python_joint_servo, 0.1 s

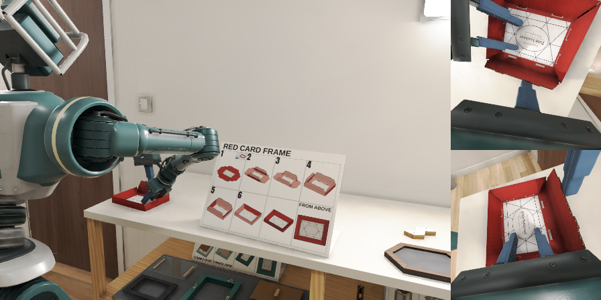R joints 81 22 -111 79 -56 34 -57, 492 32 817, -1 66 -75, 100 1 0, 36. L joints 82 20 -94 62 -84 73 -139, 577 90 860, 0 -21 -98, -1 98 -21, 0. Torso joints 376. Base. Camera -461 -854 1287, 85 48 -21, 50 -87 1
right.servo_j([1.419, 0.387, -1.932, 1.383, -0.981, 0.594, -1.001])
right.gripper.move(0.036)
left.servo_j([1.438, 0.351, -1.638, 1.080, -1.470, 1.275, -2.426])
left.gripper.move(0.000)
torso.move(0.376)
base.move(0.000, 0.000, 0.000)

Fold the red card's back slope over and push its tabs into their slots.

right.servo_j([1.403, 0.371, -1.945, 1.362, -0.990, 0.593, -1.005])
right.gripper.move(0.035)
left.servo_j([1.438, 0.375, -1.643, 1.139, -1.477, 1.270, -2.411])
torso.move(0.375)
